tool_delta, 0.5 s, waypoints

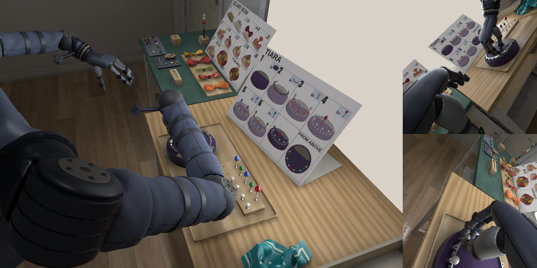R -98 669 775, 5 100 1, -11 0 99, 3, tips 15 38 124, 23 55 125, 6 56 125, -10 42 59, -21 40 53. L -313 593 951, 34 94 -8, -91 35 22, 96, tips 15 12 123, 21 -106 124, 4 -106 125, -13 -107 122, -28 -104 102. Base. Camera 738, 0 66 75, 100 -1 0

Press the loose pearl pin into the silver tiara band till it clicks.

R501498503500500500499t499500500i500501500m500500501r500500500l500500500 Lt500500500 B500500500
